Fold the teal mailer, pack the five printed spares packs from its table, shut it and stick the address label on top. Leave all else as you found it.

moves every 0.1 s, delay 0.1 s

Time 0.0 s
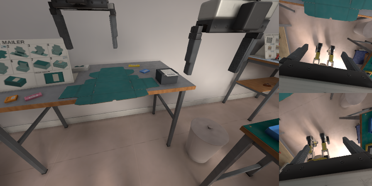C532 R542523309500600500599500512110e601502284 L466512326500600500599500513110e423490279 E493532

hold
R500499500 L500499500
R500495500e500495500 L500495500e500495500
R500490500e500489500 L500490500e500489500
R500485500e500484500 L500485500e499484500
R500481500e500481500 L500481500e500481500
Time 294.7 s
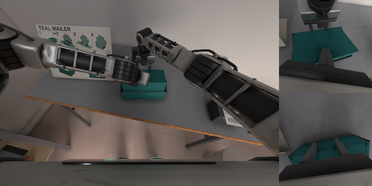C556 R505613369501599510600499499060e545553304 L502595337528576559590500457000e418534304 E500556

L500507498
L500508497
L500507498
L500508498
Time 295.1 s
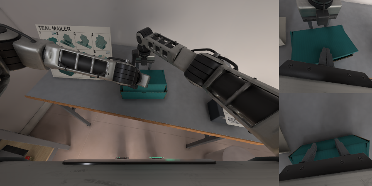C556 R505614369501599511600499499060e545553304 L502598336528576558590500457000e418535304 E500556

L500507498
L501507498
L501507499
L500507499
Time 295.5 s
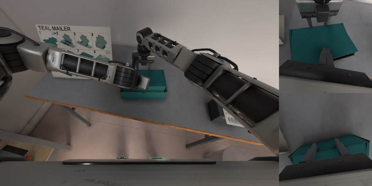C556 R505614369501599510600499499060e545553304 L502601335528576558590500457000e419537304 E500556

L499506499
L499506499
L500506500
L500507500
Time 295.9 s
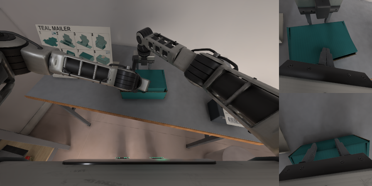C556 R505614369501599510600499499060e545553304 L502603335528576558590500457000e419539304 E500556

L500507500
L500506500
L500505500
L500504501
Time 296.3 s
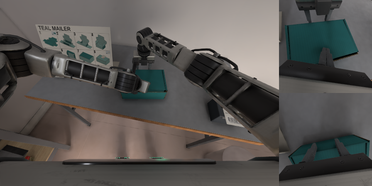C556 R505614369501599510600499499060e545553304 L502606335528576558590500457000e419541303 E500556

L501503500
L503502499
L505502498
L506501497
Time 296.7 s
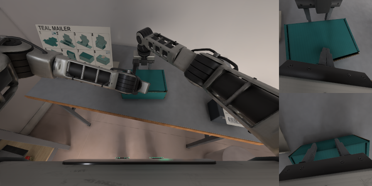C556 R505614369501599510600499499060e545553304 L503607335527576558590500457000e420542303 E500556

L506501497
L506501497
L506500497
L506500497
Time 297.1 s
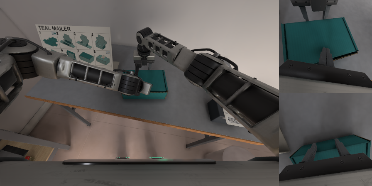C556 R505614369501599510600499499060e545553304 L505607334527577558590500457000e422543304 E500556

L505500498
hold
hold
hold
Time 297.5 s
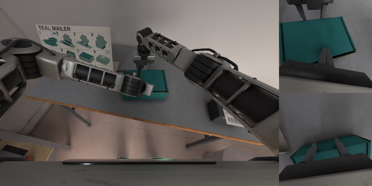C556 R505614369501599510600499499060e545553304 L507608333528577558590500457000e424543304 E500556

R501491500501500500500 L499498500
R503480500503499500500 L498496500499499500500
R509473500507498500500 L497493499
R516473498510497499503 L497492499498500501500
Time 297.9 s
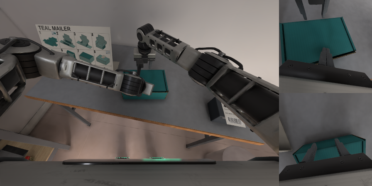C556 R506608369500599514600499500060e548552305 L506606332527577558591500458000e423543304 E500556

R524482492512496497500 L497491499498500502500e499489502
R529492488514494496493 L497491499498499501500
R533498486515493496500 L497492498498499501500
R534499486516493496493e551506482 L497492499498500501500
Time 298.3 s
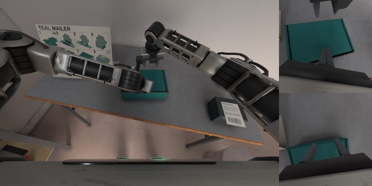C556 R516601366503594533600495507056e567555303 L505602332526579556591500459000e422539305 E500556

R534499486516493495500 L497493499498500501500
R534499486516493495500 L498495500
R533499485515493495500 L498498501498499501500
R533498485515493495500 L499499503498499501507
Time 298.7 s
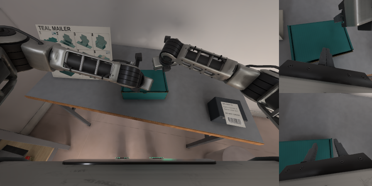C556 R531601360504583555598485515054e588558294 L504600332525581554591500459000e421537305 E500556

R533498486516493495500 L499499504497499501500
R533498487516493495495 L499498505497499501504
R531499485515494494500 L498498506497498501500
R528500482514494493500 L498498506496498501503
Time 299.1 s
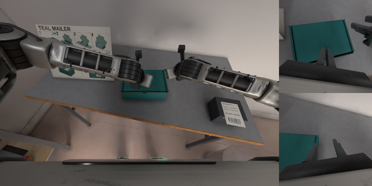C556 R545600354503568573594474520049e605558280 L503600334522583551592500460006e421536305 E500556

R520503477512495490500 L498498506496498501500
R514504475511496487495e512500482 L499498506496499501504
R512505473511497486500 L498499506496499502500
R512505473511497485500 L498499506496498502500
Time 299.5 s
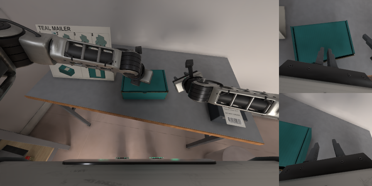C556 R553601344507553585587456520044e614557269 L503599336520587546593499463012e422534305 E500556

R512506472511497485500 L499498506497498501500e503494501
R511506472511497486495 L498499506497498501505
R510505471511496486500 L498499506496498501500
R510505470510496486497 L499499505496499501500
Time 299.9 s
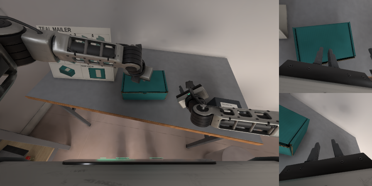C556 R558605331513537592575435515039e616559262 L502599339517589542594499465017e423533306 E500556

R511504470510497486500 L499498506496499502500
R511504471511497485500 L498498506496498502505
R514504470509497485500 L498498507496498501500
R516505467507498485497e506500488 L498498507497498501500
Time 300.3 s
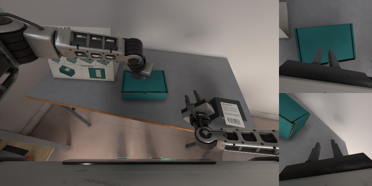C556 R563606318514519597558419508036e618561255 L501598341514592537595499468022e425532306 E500556

R518505463504499484500 L499498506497499501500
R521504461502501484500 L499498505496499502505
R522504460502501484500 L498498506496498502500
R522505460502501483500 L498499506496498501503
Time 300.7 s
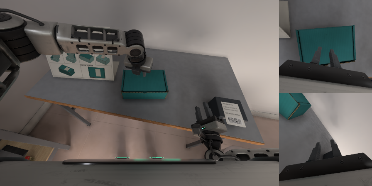C556 R572607302516511598538408504033e621559248 L501596344511594532595499470027e426531307 E500556

R522505460501501483500 L499499507496498501500
R523505461501501484497 L499498506496498501500e505496501
R526506464501501486500 L498498506497499501500
R529505468501501487500 L498498506497499502504
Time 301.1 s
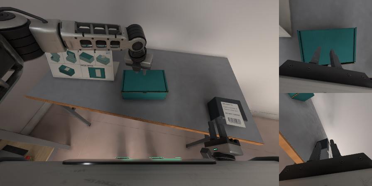C556 R581610285519505598515401502030e622558242 L500596346509596527596499473030e429531307 E500556

R536504477501500490500 L498499506496498502500
R541503487501500494500 L499499506496498501500
R536503493500500496500 L499499505497499501500
R526502495500501497500 L499499503498499501500
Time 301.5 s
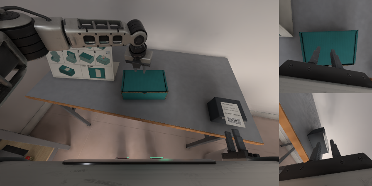C556 R597611277519501598502400500030e624553238 L499596349506597522597499475034e431531308 E500556

R514501498 L499499502
L500500501500500500505
R500500500 L500500500
L500500500500500500497
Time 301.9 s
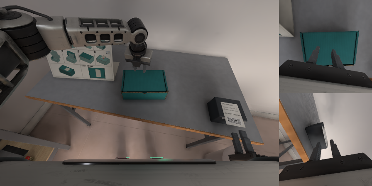C556 R602612276520500598500400500030e626550237 L499596350505598520597500475039e432531308 E500556

hold
hold
hold
R501501503500500500503
R502501506500500500496
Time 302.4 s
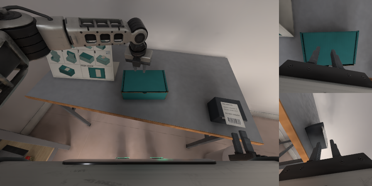C556 R602612276520500598500400500032e625550237 L499596350505598520597500475036e432531308 E500556

R503500509
R503500511
R503501512
R502501512500500500495
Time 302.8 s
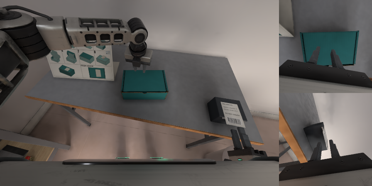C556 R603612280520500598500400500026e626549238 L499596350505598520597500475036e432531308 E500556

R502500512
R503500512
R503500510
R502500507
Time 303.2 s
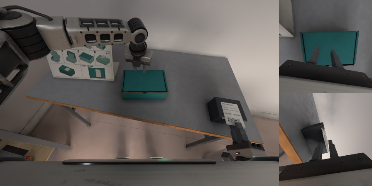C556 R604612285520500598500400500021e626548238 L499596350505598520597500475036e432531308 E500556

R500500504
R500500502500500501503
hold
R500500500500500500496
